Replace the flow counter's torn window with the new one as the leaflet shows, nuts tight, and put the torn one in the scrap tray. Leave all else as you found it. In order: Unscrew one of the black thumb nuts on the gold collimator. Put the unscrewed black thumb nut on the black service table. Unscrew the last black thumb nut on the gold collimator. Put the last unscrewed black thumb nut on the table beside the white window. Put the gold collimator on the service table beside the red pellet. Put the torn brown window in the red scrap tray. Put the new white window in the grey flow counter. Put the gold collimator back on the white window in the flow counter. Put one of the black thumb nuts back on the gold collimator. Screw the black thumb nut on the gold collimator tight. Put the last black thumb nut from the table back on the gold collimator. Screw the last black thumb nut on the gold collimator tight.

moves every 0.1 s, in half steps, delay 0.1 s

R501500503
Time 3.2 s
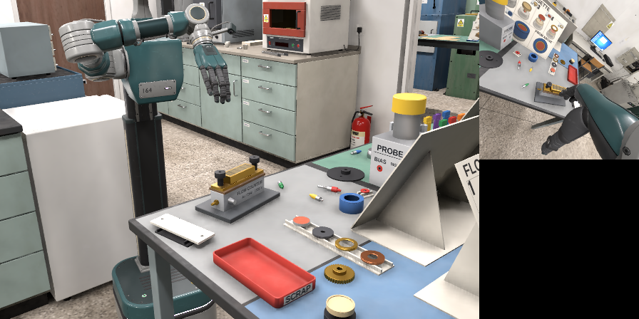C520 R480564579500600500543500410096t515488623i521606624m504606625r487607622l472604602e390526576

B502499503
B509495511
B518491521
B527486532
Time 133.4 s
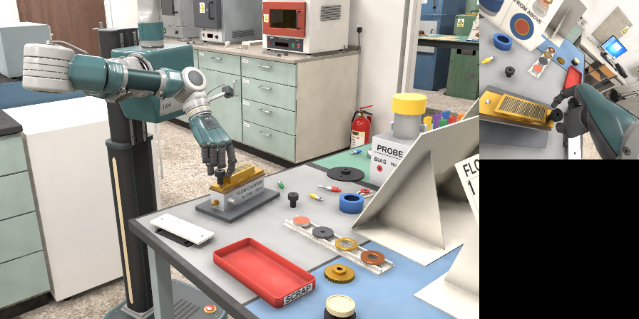C520 R482598516500600500556500417011t503529624i528565625m507544569r490541562l478541555e398531495

Rt511498500i489501500
Rt506505499i495494499
Rt502512498i500487498
Rt501515497i502485497
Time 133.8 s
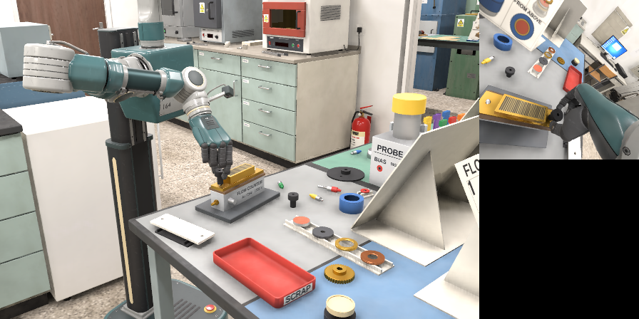C520 R482598516500600500556499417013t516527624i515566625m507544569r490541562l478541555e398531495

Rt498513497i503486497
hold
Rt498513497i502486496
Rt499513497
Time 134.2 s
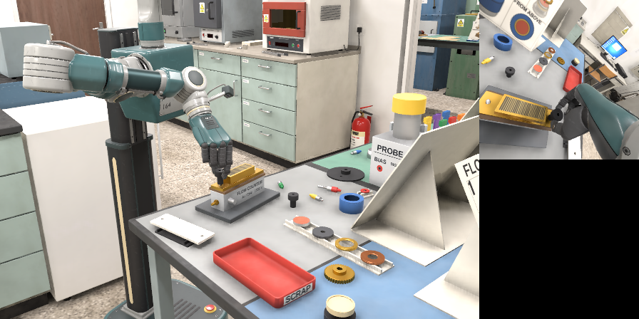C520 R482598516500600500556499417011t514529624i516565626m507544569r490541562l478541555e398531495

Ri502486496
Rt499513497
Rt499514496
Ri502486495
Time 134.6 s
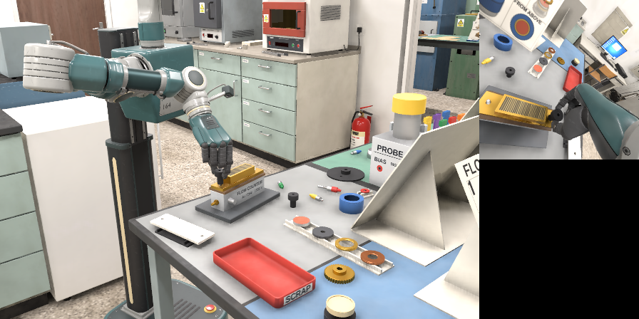C520 R482598516500600500556499417011t512529624i517565626m507544569r490541562l478541555e398531495

hold
Rt501499500i501501500
Rt502496500i502504500
Rt502496500i501505500
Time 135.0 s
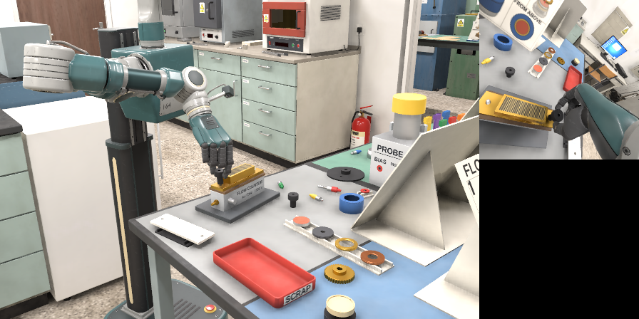C520 R482598516500600500556499417012t510528624i518565625m507544569r490541562l478541555e398531495

Rt502497500i499503500
Rt504498500i497502500
Rt505499500i495501500
Rt504499500
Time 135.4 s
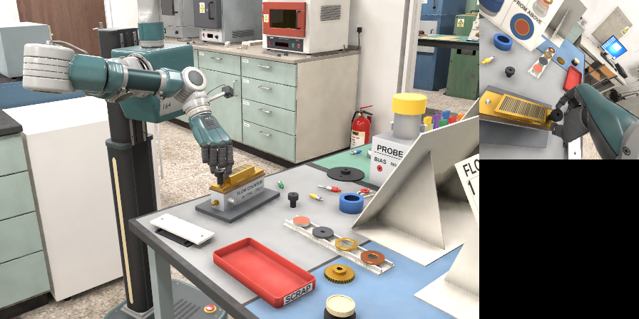C520 R482598516500600500556499417018t513524624i517569625m507544569r490541562l478541555e398531495

Rt503504499i499496499
Rt501511498i501489498
Rt501516497i502484497
Rt497514497i502485497
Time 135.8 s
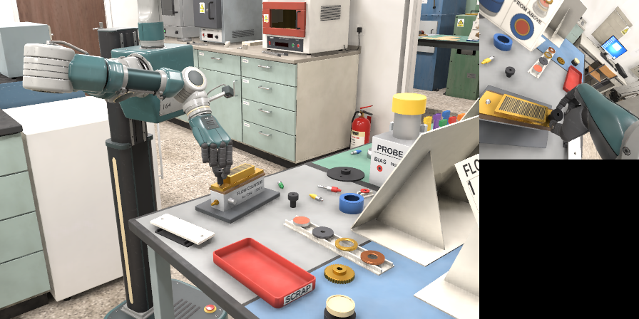C520 R482598516500600500556499417011t517528623i515566625m507544569r490541562l478541555e398531495

hold
Rt498512497
hold
Rt500512497
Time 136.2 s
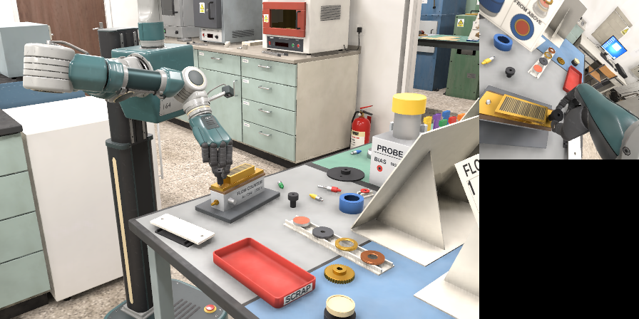C520 R482598516500600500556499417010t513529624i515565625m507544569r490541562l478541555e398531495

hold
hold
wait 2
Rt503513497i502488496
Rt503506499i501494498
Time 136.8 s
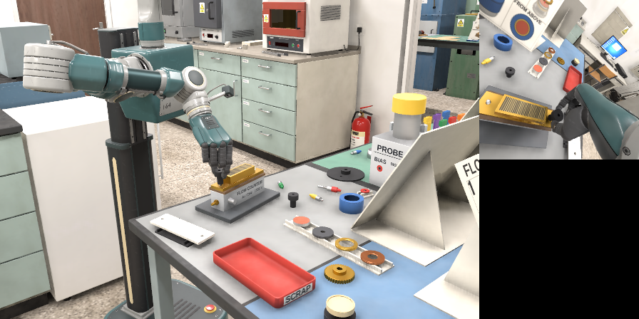C520 R482598516500600500556499417011t513529624i515564625m507544569r490541562l478541555e398531495

Rt502498500i500502500
Rt501495500i500505500
hold
hold
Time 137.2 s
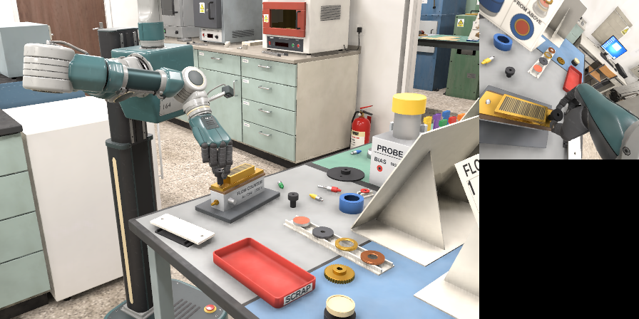C520 R482598516500600500556499417014t515526624i516567625m507544569r490541562l478541555e398531495

hold
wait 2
Rm500499504r500500502l500500501
Rr500498503l500500502
Rm500500504r500499504l501498504
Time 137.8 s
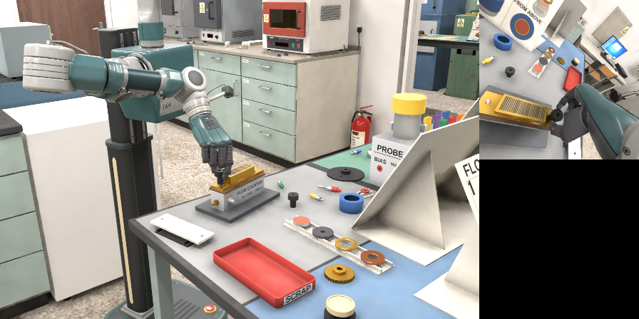C520 R482598516500600500556499417018t515524624i516570625m507544571r490541563l478541556e398531495

Rt500503500i500497500
hold
Ri500497500
Rt499503500i499497500
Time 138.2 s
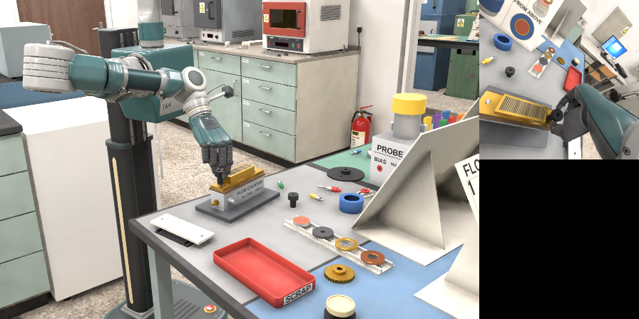C520 R482598516500600500556499417014t515526624i516567625m507544574r490540566l479539560e398531495

Ri499497500
R499498503500498500500i500496500
R499498503500474500500t501502500i501497499r500500499
R500498504501444502500t501507499i501492498m500500498r500500497l500501498e431548503
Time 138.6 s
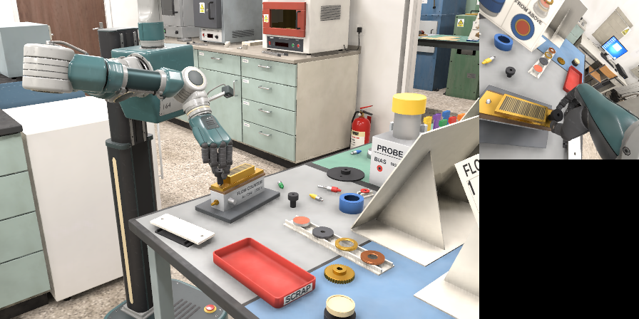C520 R482598516500600500558500419013t515527624i515566625m507544574r490540566l479539560e398531495

R499498503500428500500t502513496i502488496m500500497l501500497e418556508
R498498501499426498500m500500497r500500497l501500497e423546512
R499496503499448498500t501514496i502487496m500500497r500500497l501500497
R500494504500478500500t501513497m500500497
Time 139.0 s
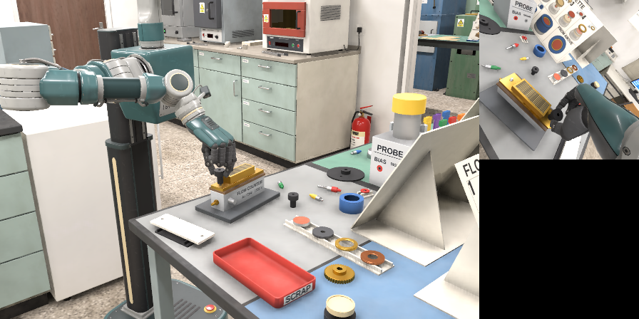C520 R482597516500600499590500456011t516529623i516565625m507544571r491540563l479539557e384540497

R502490503m500500497r499500497l500500498
R501486502m500500497r499500497l500500498
R499486503
R499488503m500500497r500501497l500501498
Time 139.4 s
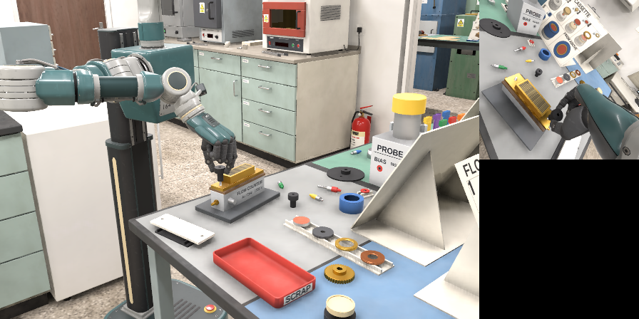C520 R482595516500600500592500461011t516529624i515565625m507544567r490540560l479539554e382540497

R499492503
Rm500500497
Rr500501499l500501499
hold
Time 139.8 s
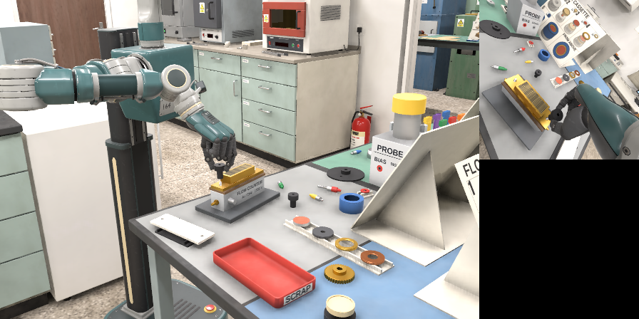C520 R482594516500600500592500461011t516529624i515565625m507544565r490541557l479540552e382540497

hold
R504502491500502500500m500501499r500501499l500501499
R507508472500504500500
R513514452500510500500
R515520437499516498500
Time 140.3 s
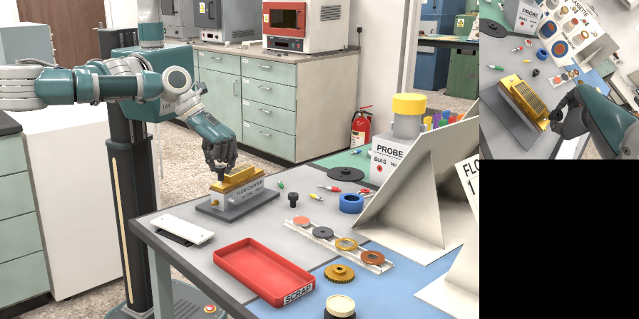C520 R483595513500600500591500460011t516529624i515565625m507545563r490542556l478542551e382541497

R519526427499520498500
R521530424500524500500
R521542431500524500500
R518558445499522498500
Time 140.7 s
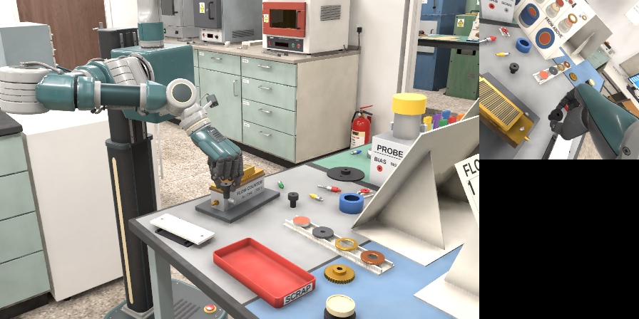C520 R487601498500600500585500447011t516529624i515565625m507545563r490542556l478542551e385541496

R511564465497518499500
R504560483497512499500
R500544496
R498526501
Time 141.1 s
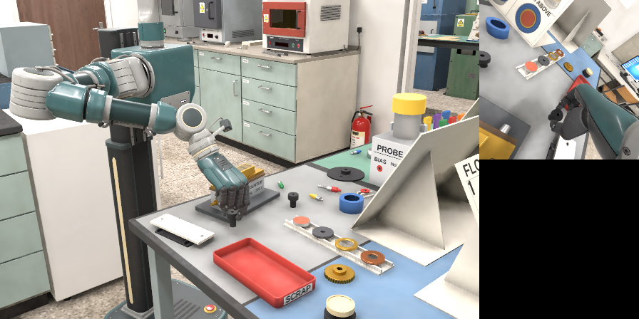C520 R490614488500600500577500436011t516529624i515565625m507545563r490542556l478542551e391543494

R499514503500500500500
R501508502
R502504503
R499502503
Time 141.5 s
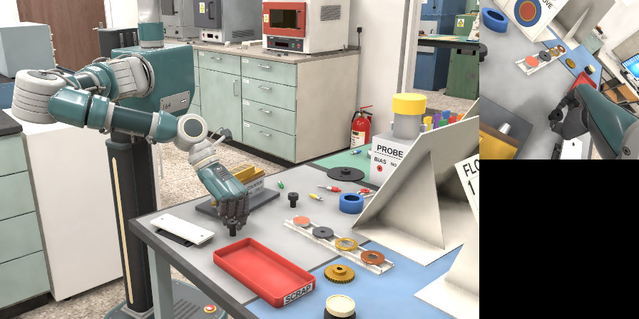C520 R490618488500600500577500436011t515529624i515564625m507545563r490542556l478542551e392545494

R499502503
hold
Rt501511497i502489497r499501500
Rt500505499i500495499r500501500
Rt500499500i500501500r500499500
Rt500499500i500501500r500499500
